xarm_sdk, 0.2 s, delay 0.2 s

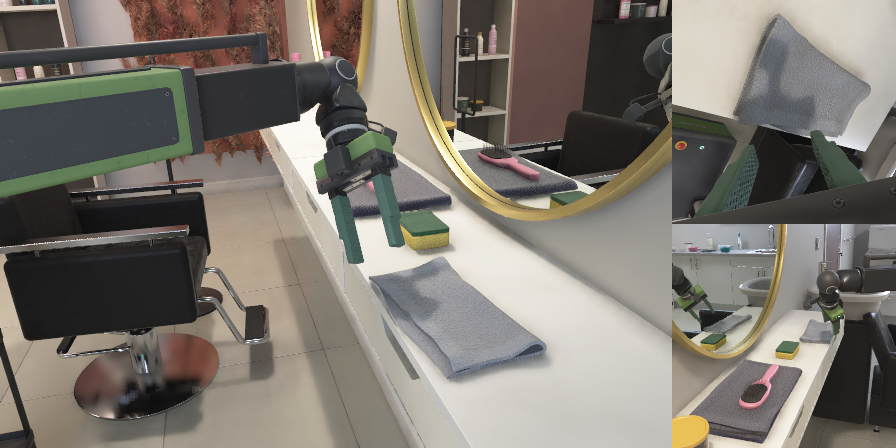R 612 191 69, 4 -63 -77, 64 -58 50, 59. Camera 429 -452 358, 19 91 -36, 97 -22 -5
arm.set_servo_cartesian([612.1, 191.2, 68.7, 147.0, 22.4, 33.9])
arm.set_gripper_position(456)

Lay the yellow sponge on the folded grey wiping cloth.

arm.set_servo_cartesian([620.3, 201.6, 70.8, 149.9, 27.1, 41.5])
arm.set_gripper_position(479)
